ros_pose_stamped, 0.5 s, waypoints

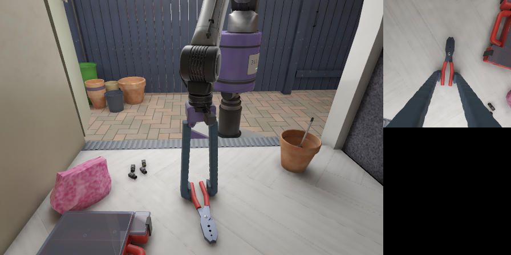R 415 -821 524, 0 0 -100, -62 -79 0, 57. Camera 758 -1225 1043, -60 64 -47, 73 68 0
pose: {position: {x: 0.4145, y: -0.8212, z: 0.5240}, orientation: {x: 0.945, y: -0.327, z: 0.002, w: 0.001}}
gripper: {position: 0.0575}

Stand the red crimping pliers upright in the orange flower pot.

pose: {position: {x: 0.4333, y: -0.8366, z: 0.6188}, orientation: {x: 0.945, y: -0.326, z: 0.003, w: 0.001}}
gripper: {position: 0.0517}
